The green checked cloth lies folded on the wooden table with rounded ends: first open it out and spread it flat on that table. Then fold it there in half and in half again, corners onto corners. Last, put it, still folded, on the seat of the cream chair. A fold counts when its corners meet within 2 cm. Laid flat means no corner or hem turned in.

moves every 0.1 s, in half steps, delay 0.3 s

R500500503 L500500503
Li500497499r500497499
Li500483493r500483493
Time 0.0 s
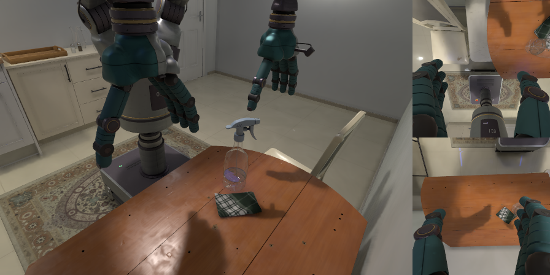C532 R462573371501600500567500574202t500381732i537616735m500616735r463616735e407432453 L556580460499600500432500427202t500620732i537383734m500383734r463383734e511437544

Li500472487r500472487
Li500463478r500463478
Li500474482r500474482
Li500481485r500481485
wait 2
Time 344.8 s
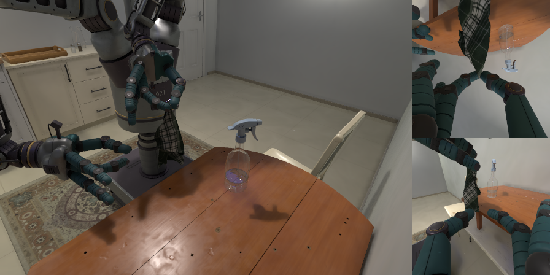C532 R427613404599509515515500401033t500467732i537659711m500529734r463660711e349498416 L468571422542547423589492544000t500512733i537376733m500485737r463376733e482438522

R503486492500496494500t500508498i500499501m500489497r500497503 L504466487
R501492496t500500501i500507494m500500501r500502498 L503480494
Ri500506494m500507502r500504496 Lt500487494m500522490
Ri500506494 L500500503t500486494m500524490
Ri500504497 Lt500490495i500501500m500518492r500501500
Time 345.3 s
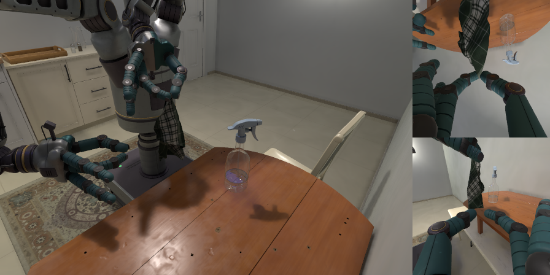C532 R428608401598504519519500402016t500474730i537657713m500519732r463659711e350499416 L469562418542547423589492544000t500512733i537376733m500485737r463376733e483433529

Lt500492497m500515494
hold
hold
Lr500499500
Li500499500
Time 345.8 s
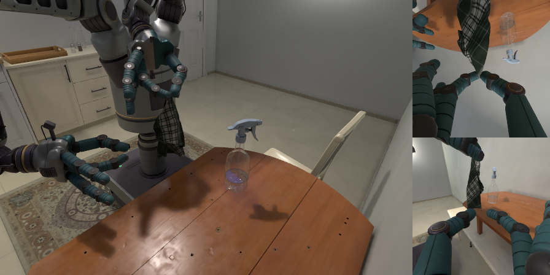C532 R428608401598504519519500402028t500470732i537664706m500527734r463664706e350499416 L470561418543547423589493545000t500512733i537377733m500485737r463377733e483433528

hold
hold
hold
hold
hold
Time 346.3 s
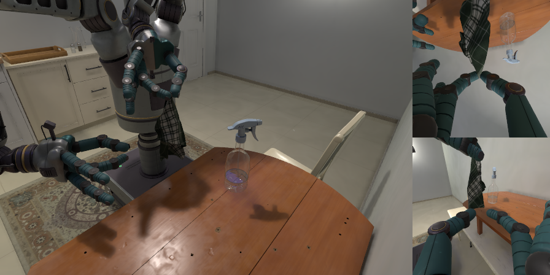C532 R428608401598504519519500402029t500470732i537664706m500527734r463664706e350499416 L470561418543547423589493544000t500512733i537376733m500485737r463376733e483433528

hold
hold
hold
hold
hold
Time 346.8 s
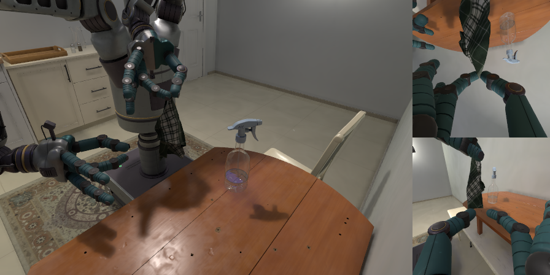C532 R428608401598504519519500402029t500470732i537664706m500527734r463664706e350499416 L469561418543547423589493544000t500512733i537376733m500485737r463376733e483433528

hold
hold
hold
hold
hold
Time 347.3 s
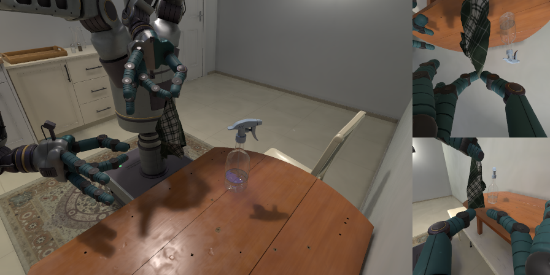C532 R428608401598504519519500402029t500470732i537664706m500527734r463664706e350499416 L470561418543547423589493544000t500512733i537376733m500485737r463376733e483433528

hold
hold
hold
hold
hold
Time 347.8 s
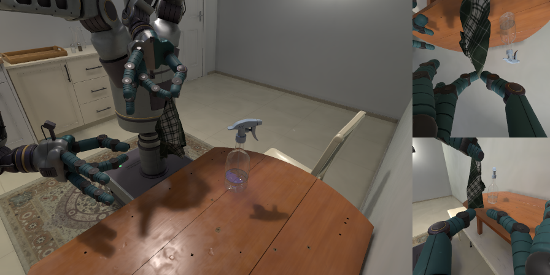C532 R428608401598504519519500402029t500470732i537664706m500527734r463664706e350499416 L469561418543547423589493544000t500512733i537376733m500485737r463376733e483433528

hold
hold
hold
hold
hold
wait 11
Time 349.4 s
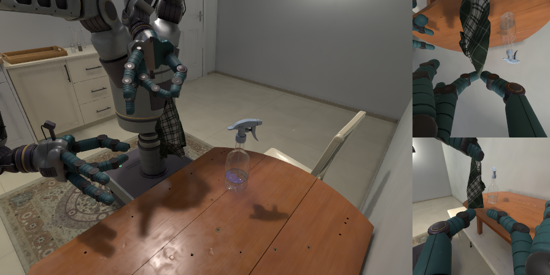C532 R428608401598504519519500402029t500470732i537664706m500527734r463664706e350499416 L470561418543547423589493544000t500512733i537376733m500485737r463376733e483433528

hold
hold
hold
hold
hold
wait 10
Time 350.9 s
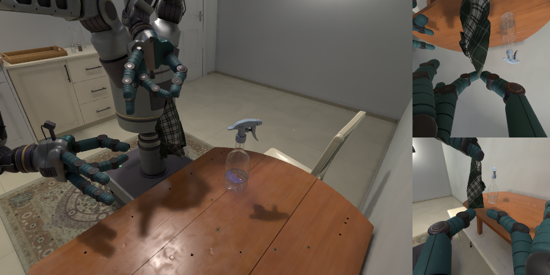C532 R428608401598504519519500402029t500470732i537664706m500527734r463664706e350499416 L469561418543547423589493544000t500512733i537376733m500485737r463376733e483433528

R513490507501504496500t500498500m500502500
R527478513500510492500
R539468518500514489500
R544464519500518486500
R548460520502518484500
R546462522502516484500
R545464518502514484500e489504503
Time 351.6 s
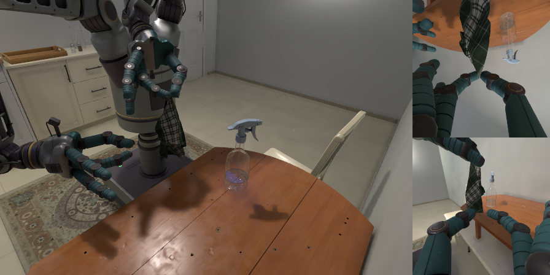C532 R434604403599498512512499401032t500469732i537664706m500529734r463664706e349497416 L470561418543547423589492545000t500512733i537376733m500485737r463376733e483433528

R541472516500510486500e492514500
R535480510502506490500e499510499
R531488506500504494500e510504496
R528494503
R528496503500502500500
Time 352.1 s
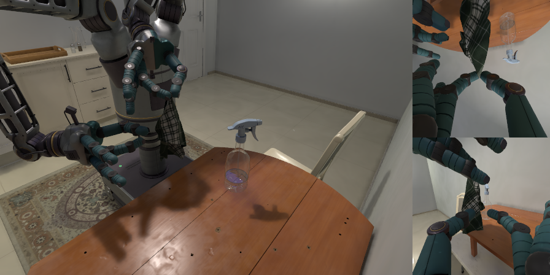C532 R445595406599486498498500400032t500469732i537664706m500529734r463664706e347498417 L469561418543547423589492544000t500512733i537376733m500485737r463376733e483433528

R527496502
R525494503500502500500
R527494505
R527496505500502500500
R525498503
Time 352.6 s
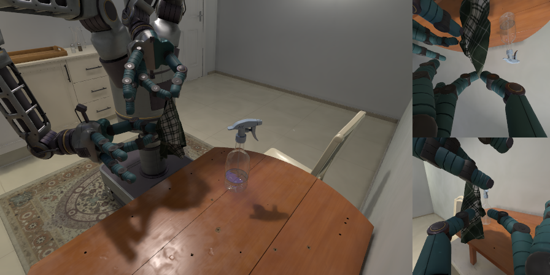C532 R453593406599484496496500400032t500469732i537664706m500529734r463664706e350498416 L469561418543547423589492544000t500512733i537376733m500485737r463376733e483433528

R518498502
R510498502
hold
R500500503
hold
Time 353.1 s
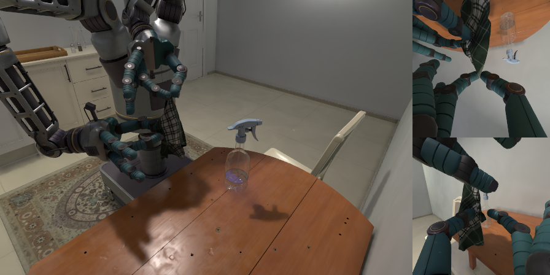C532 R458592406599484495495500400032t500469732i537664706m500529734r463664706e352498415 L470561418543547423589492544000t500512733i537376733m500485737r463376733e483433528

hold
hold
hold
hold
hold
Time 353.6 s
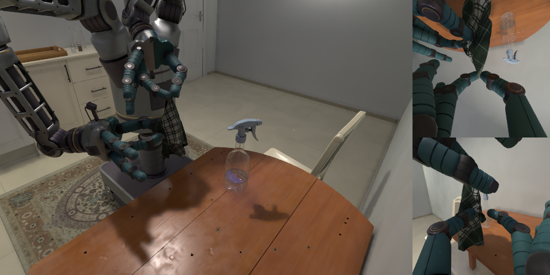C532 R458592406599484495495500400032t500469732i537664706m500529734r463664706e352497415 L470561418543547423589493544000t500512733i537376733m500485737r463376733e483433528

hold
hold
hold
R497500503t500501500
R493502504500502500500t500505500m500496500
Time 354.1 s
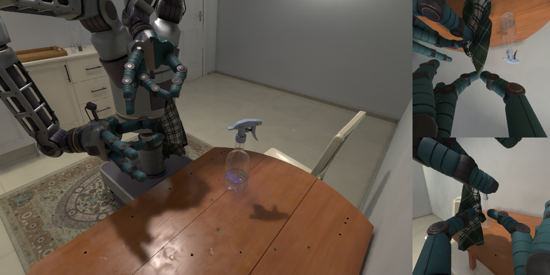C532 R458592406599484495495500400032t500469732i537664706m500529734r463664706e352497415 L470561418543547423589493544000t500512733i537376733m500485737r463376733e483433528

R491502506
R493502504t500505500m500496500
Rt500501500m500499500
Rt500505498i500496504m500493498r500496504
Rt500509496i500490508m500486495r500491508
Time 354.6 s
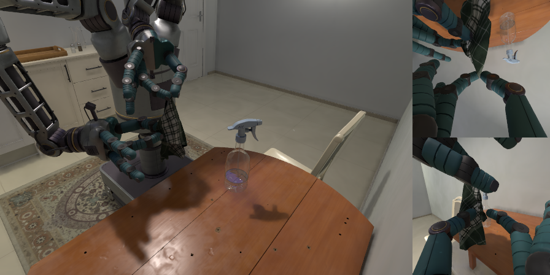C532 R457592407599484494494500400023t500474732i537664706m500525734r463664706e351498415 L469561418543547423589492544000t500512733i537376733m500485737r463376733e483433528

Rt500512496i500490508m500482494r500490508
Ri500490508r500490508
Rt500507499i500490507m500492498r500490508
Rt500506499i500490507r500490507
Rt500507498i500489507m500493498r500489507
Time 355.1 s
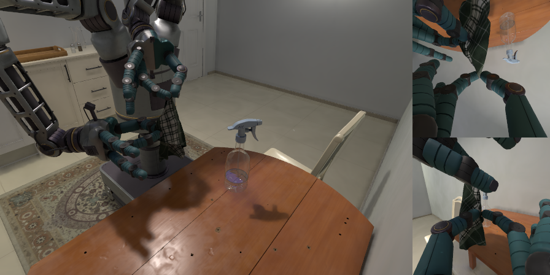C532 R457592406599484494494500400000t500483729i537652716m500511730r463653716e351498415 L469561418543547423589493544000t500512733i537376733m500485737r463376733e483433528

Rt500507498i500489507m500492497r500489507
R504500501t500508498i500489506m500491497r500489506
R507498502i500489506r500489506
R508498503i500491505r500492504
R506498503t500508497i500492504m500490496r500492503
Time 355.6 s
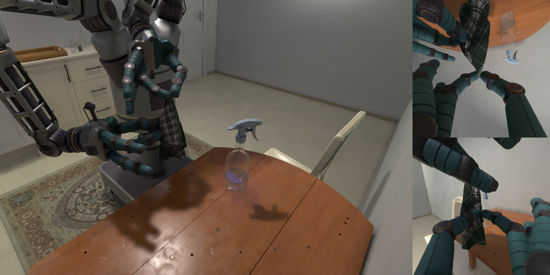C532 R457592406599484494494501400000t500484730i537637726m500511731r463637726e352498415 L469561418543547423589492544000t500512733i537376733m500485737r463376733e483433528

R503500503t500507497m500491497r500494502
Rt500506498m500492498r500495502
Rt500507497i500498501m500491497
Rt500509497m500489496r500499501
hold
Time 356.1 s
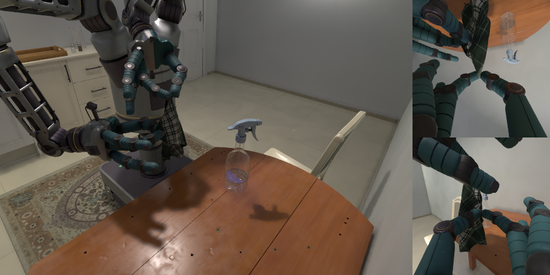C532 R458592406599484494494501400000t500484730i537626732m500511731r463624732e352497415 L469561418542547423589492544000t500512733i537376733m500485737r463376733e483433528

Rm500488495
Rt500510496
hold
hold
hold
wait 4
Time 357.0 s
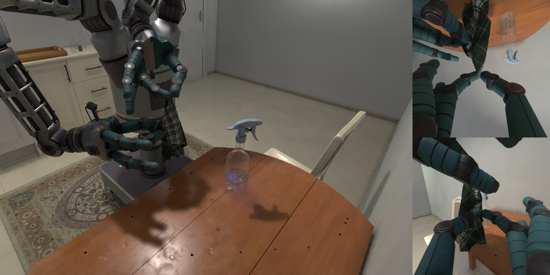C532 R458592406599484494494501400000t500484731i537625732m500512732r463624732e352497415 L469561418543547423589493544000t500512733i537376733m500485737r463376733e483433528

hold
hold
hold
hold
hold
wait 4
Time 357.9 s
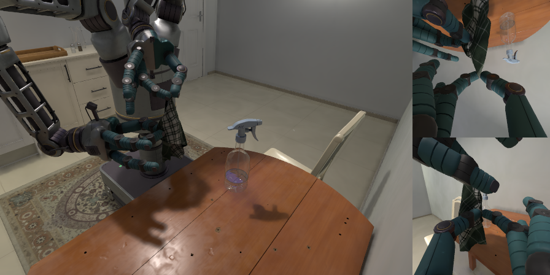C532 R458592406599484494494501400000t500484731i537625732m500512732r463624732e352497415 L469561418543547423589492544000t500512733i537376733m500485737r463376733e483433528

hold
hold
hold
hold
hold
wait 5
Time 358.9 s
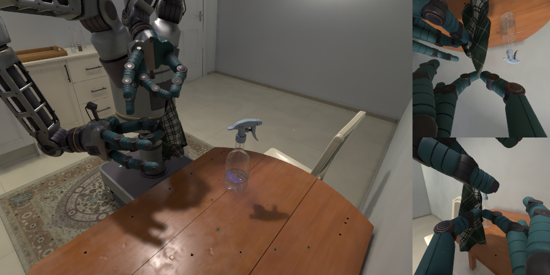C532 R458592406599484494494501400000t500484731i537625732m500512732r463624732e352497415 L469561418542547423589493544000t500512733i537376733m500485737r463376733e483433528

hold
hold
hold
hold
hold
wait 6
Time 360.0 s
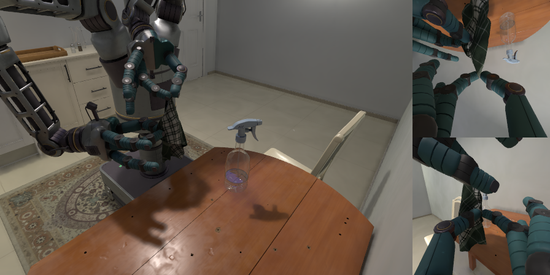C532 R458592406599484494494501400000t500484731i537625732m500512732r463624732e352497415 L469561418542547423589493544000t500512733i537376733m500485737r463376733e483433528

hold
hold
hold
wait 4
Le518510499
Le533518496
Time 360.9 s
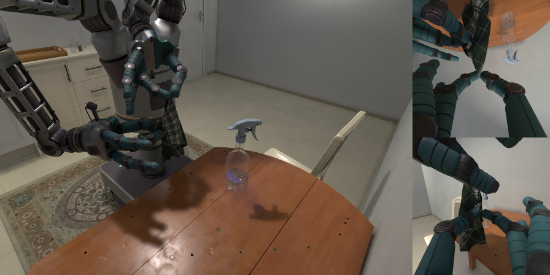C532 R458592406599484494494501400000t500484731i537625732m500512732r463624732e352497415 L469561418542547423589493544000t500512733i537376733m500485737r463376733e483433528

Le540522495
R503500503499498501500 Le533518496
R503498500499492504500
R504498493498486507500 L497500503497500500500e493500496
R506496489498482510500 L497500503496500499500e485498493
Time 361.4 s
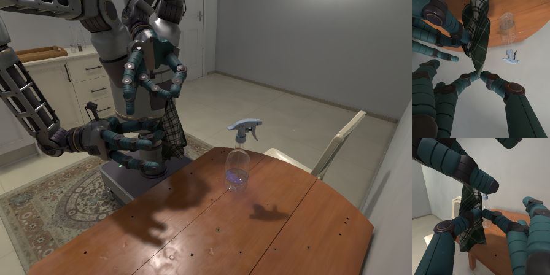C532 R459592406599485495495500400000t500484731i537625732m500512732r463624732e352497415 L470561418543547423589492545000t500512733i537376733m500485737r463376733e489436528

R507498487498478510500 L496502501496500499500t500491496
R510498487498476507500 L497502503496500499500t500490496m500517493r500500499
R512498486498474507500 L499502501496498499500t500492496m500515494
R512500486500474506500 L499502501496498499500
R509498486499476504500 L499500501496500499500
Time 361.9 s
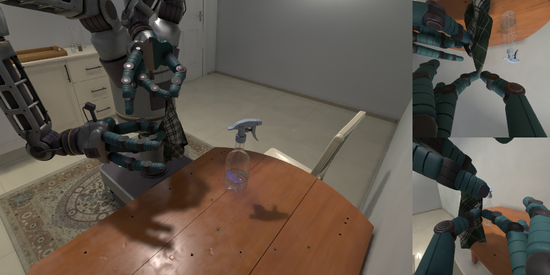C532 R460591404599491511511500401000t500484731i537624733m500512732r463624732e358492415 L469561417543545422589493545000t500512733i537376733m500485737r463376733e488437526

R510498487500476500500 L497500503496500499500t500492497
R513498487501476499500 L497500503496500499500
R513500487501476496500 L496502501496498499500
R512500486501476496500 L499502501496498499500
R512500486499478496500 L496502501494500500500
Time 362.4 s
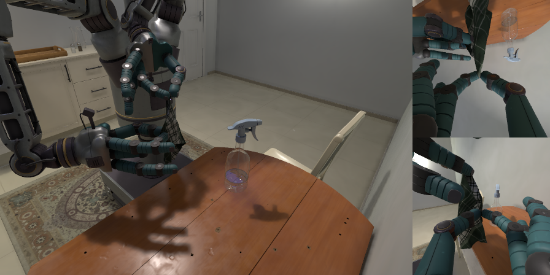C532 R463591400593493536536501407000t500484731i537624733m500512732r463624732e367495413 L468561417544541420589494546000t500512733i537376733m500485737r463376732e487438524

R513496487497480497500 L496502501494500500500
R513494487494482497500 L497502503496498499500t500491497m500515494
R513494487492482500500 L496502501496498499500t500490496m500517493
R514494486487484501500 L494502500494498497500t500492497m500514494r500500501
R513492487484484504500 L494502500493498498500
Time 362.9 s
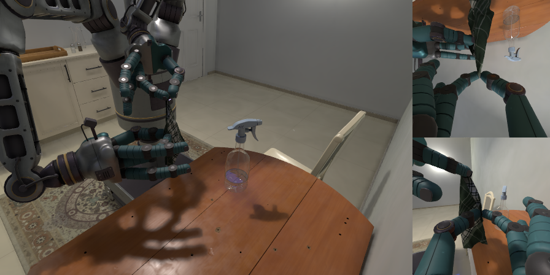C532 R465590397585492553553499415000t500484731i537624733m500511732r463624732e376504411 L468562417545538419588495547000t500512733i537376733m500485737r463376732e486440521

R513488487483484505500 L494504500493498498500t500491497m500515494
R513486485479484507500 L496502501493498498500t500490496m500517493
R514486486473484510500 L494504500494500497500t500489495m500519492
R516484485470482512500 L494504500493498498500t500488495m500521491
R516482487469480514500e538462508 L494504500493498498500t500489495m500519492
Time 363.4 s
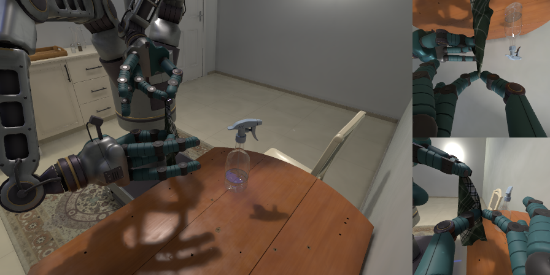C532 R468589394575503566566490425000t500484731i537624733m500511732r463624732e384504410 L467562416547534418587496548000t500512733i537376733m500485737r463376733e483444517

R516482485469478514500e538466510 L493504501492498497500t500490496i500501500m500517493
R516482485470476512500 L492504500492498497500t500489495m500519492
R517484486472476514500 L492504500492498497500t500490496m500517493
R519482488473474512500 L496504499493498498500t500489495i500499500m500519492
R519480488472472511500 L496504499493498498500t500488495m500521491
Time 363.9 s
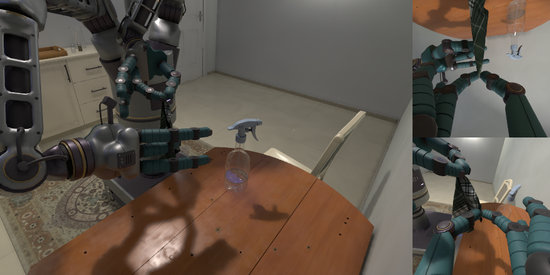C532 R471585389561529574579481442000t500484731i537624733m500511732r463624732e394495413 L465563415548528417587498550000t500512733i537377733m500485737r463376733e480448512

R519480490470470507500 L493504498492498497500t500489495m500519492
R518478493469468502500 L490504498493498496500t500488495m500521491
R517474495467466498500 L490504498494498497500t500486494m500523490
R517470497465464492500e560464525 L492504497494498497500t500488495m500521491
R520468500463460488500e566450539 L493506496494498497500t500491497i500501500m500515494r500501500
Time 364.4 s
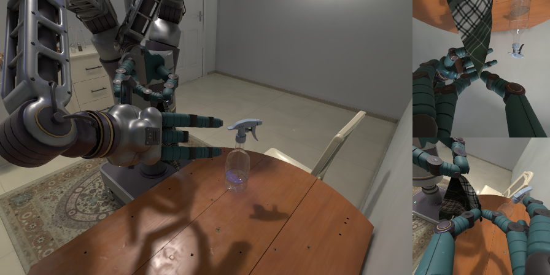C532 R475581386539552576592476469000t500484731i537624733m500511732r463624732e407490416 L464563414550522416586499551000t500512733i537376733m500485737r463376733e476453507

R521468505462458487500e570440546 L493504496493498496500
R521464505462456487500e573438552 L492504497494498497500t500492496
R518462504462452487500e578438560 L490506498494498497500t500491496i500499499r500499499
R520462503463450488500e583448565 L492504497494496497500t500492496m500515494
R521464505465448490500e584454569 L493506496494496497500
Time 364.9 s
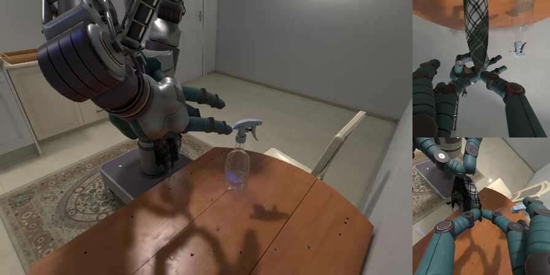C532 R479574385520573565591462515000t500484731i537624733m500512732r463624732e422476426 L461564412553516416585500553000t500512733i537377733m500485737r463377733e472457503

R520466506466446494500e585464570 L492504494494498497500e495524486
R520464506469446497500e584472572 L492504494494500497500e503528486
R518470507475450500500e578486566 L492504497494500497500e503524486
R517474506482458501500e567496555 L494502497494498497500
R508486506489474503500e543504530
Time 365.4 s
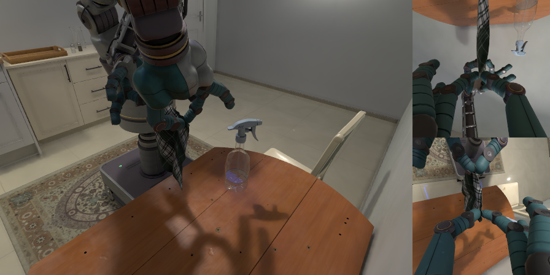C532 R483566384504587549573464559000t500484731i537624733m500512732r463624732e441462443 L460565410555511417583500555000t500512733i537376732m500485737r463376732e469463499

Re521510510
L499502504m500515494
R500502503 L499500504500502500500
hold
hold
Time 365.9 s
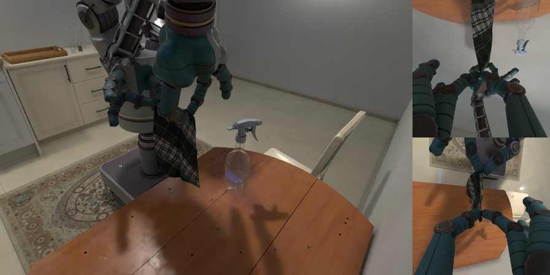C532 R484563384495591540559471575000t500484731i537624733m500512732r463624732e450460452 L459565409556508418583500556000t500512733i537376732m500485737r463376732e468466497

hold
hold
R499500504
hold
hold
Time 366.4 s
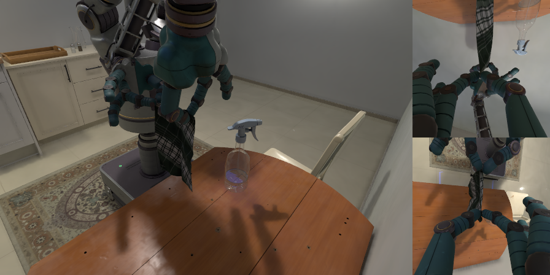C532 R485563384494591540560471575000t500484731i537624733m500512732r463624732e450460452 L459565409555509417583500556000t500512733i537376732m500485737r463376732e468465497

hold
hold
hold
hold
hold
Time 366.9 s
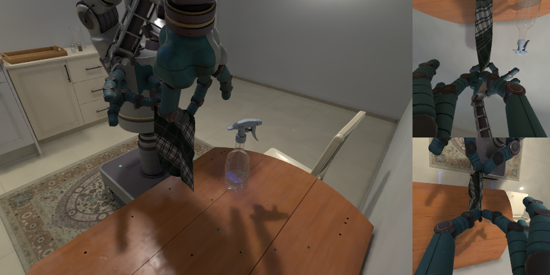C532 R485563384494591540560471575000t500484731i537624733m500512732r463624732e450460452 L459565409555509417583500556000t500512733i537376732m500485737r463376732e468465497

hold
hold
hold
hold
hold
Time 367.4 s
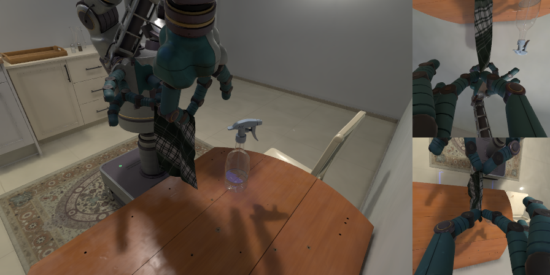C532 R484563384494591540560471575000t500484731i537624733m500512732r463624732e450460452 L459565409555509417583500556000t500512733i537376732m500485737r463376732e468465497

hold
hold
hold
hold
hold
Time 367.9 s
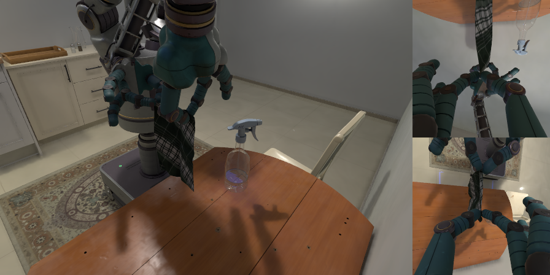C532 R484563384494591540560471575000t500484731i537624733m500512732r463624732e450460452 L459565409555509417583500556000t500512733i537376732m500485737r463376732e468465497

hold
hold
hold
hold
hold
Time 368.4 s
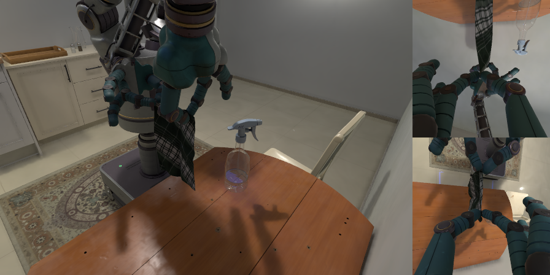C532 R484563384494591540560471575000t500484731i537624733m500512732r463624732e450460452 L459565409555509417583500556000t500512733i537376732m500485737r463376732e468465497

hold
hold
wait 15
R489504489500498497500 L489504489500504500500
R473510473500496497500 L476508473501510501500
R458514457500496497500 L464512457501514501500t500491497
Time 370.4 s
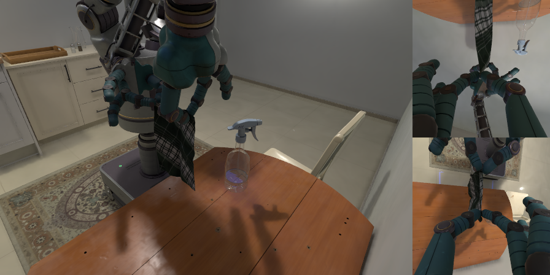C532 R484563384494591540560471575000t500484731i537624733m500512732r463624732e450460452 L459565409555509417583500556000t500512733i537376732m500485737r463376732e468465497

R455516451500496497500 L458512454501516501500t500490496m500517493
R454516450499494496500 L455514451500518500500t500489495m500519492
R454518450499494496500 L457516453500520500500t500487495m500521491
R457520456499494496500 L462518456500520500500t500486494m500523490
R464522463500494497500e492550466 L468518464500518500500t500485494m500525489e509514497
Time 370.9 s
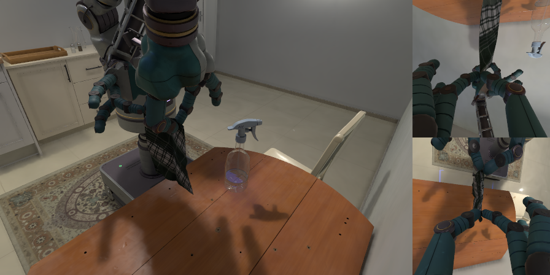C532 R475566372495591540555469577000t500484731i537624733m500512732r463624732e446467443 L449568397545509411589500545000t500512733i537376732m500485737r463376732e466467496

R482530481500490497500 L482526481500512500500
R500536500500488497500 L497536503
R515534521499488496500 L512536519e494510494
R521524530499488496500 L521528530t500487494m500523490e480494500
R526516536499488493500 L526520536500500500500t500486494m500525489e480490503
